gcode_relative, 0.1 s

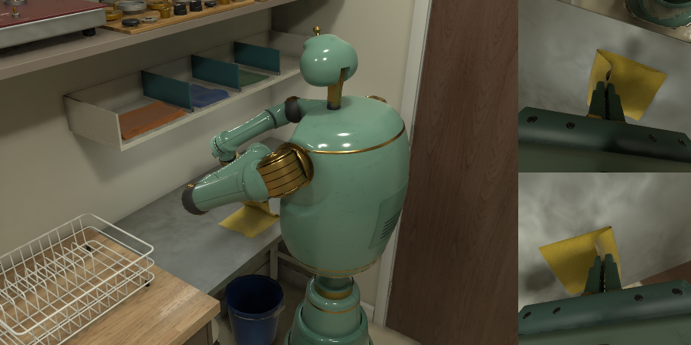R 447 -74 966, -8 -29 -95, 4 -96 29, 4. L 337 -73 968, 11 -28 -95, -3 96 -29, 4. Base. Camera -612 1167 1919, 54 -69 -48, -79 -61 -1

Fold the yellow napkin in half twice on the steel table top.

T1 G91 G1 X0.0 Y6.2 Z-3.3 A-1.2 B0.1 C0.0 S1.9
T2 G91 G1 X-0.1 Y5.8 Z-3.3 A-1.2 B0.0 C-0.1 S1.3
